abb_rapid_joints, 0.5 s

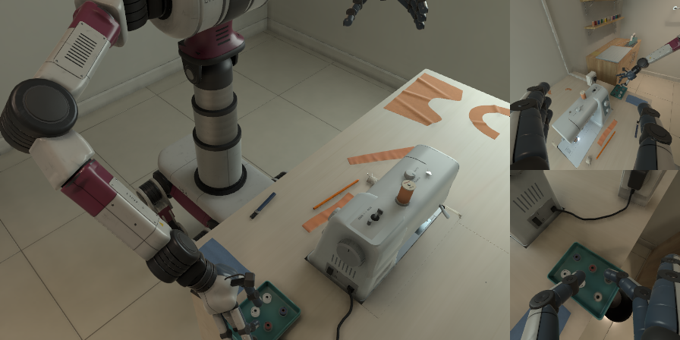R joints 81 59 56 80 139 14 -149, 589 -377 89, 50 39 -78, 61 -79 0, 27, tips 0 -23 145, 23 98 133, 0 21 147, -23 98 133. L joints 167 61 16 139 -76 -1 86, 456 144 503, 56 -73 -38, -82 -55 -16, 126, tips 0 76 145, 23 -74 147, 0 -74 147, -23 -74 147. Torso joints 305. Camera 850 -638 885, -49 49 -71, 70 71 0
T_ROB_R: MoveAbsJ [81.1,59.4,55.8,80.2,139.3,14.3,-148.7], vmax, fine, tool0;
T_ROB_R: g_MoveTo 26.6;
T_ROB_R: Set_thumb [0.0,-23.4,145.2];
T_ROB_R: Set_index [23.0,98.2,133.0];
T_ROB_R: Set_middle [0.0,21.0,146.7];
T_ROB_R: Set_ring [-23.0,98.2,133.0];
T_ROB_L: MoveAbsJ [166.9,60.6,15.6,138.9,-76.2,-1.5,86.2], vmax, fine, tool0;
T_ROB_L: g_MoveTo 126.1;
T_ROB_L: Set_thumb [0.0,75.8,144.9];
T_ROB_L: Set_index [23.0,-74.1,146.5];
T_ROB_L: Set_middle [0.0,-74.1,146.5];
T_ROB_L: Set_ring [-23.0,-74.1,146.5];
Set_torso [304.9];

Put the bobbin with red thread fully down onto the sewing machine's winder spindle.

T_ROB_R: MoveAbsJ [80.1,58.5,56.7,79.2,137.3,14.3,-146.6], vmax, fine, tool0;
T_ROB_R: g_MoveTo 26.9;
T_ROB_R: Set_thumb [0.0,-23.3,145.4];
T_ROB_R: Set_index [23.0,102.1,129.1];
T_ROB_R: Set_middle [0.0,21.5,146.8];
T_ROB_R: Set_ring [-23.0,102.1,129.1];
T_ROB_L: MoveAbsJ [166.8,60.8,15.8,138.9,-76.2,-1.6,86.1], vmax, fine, tool0;
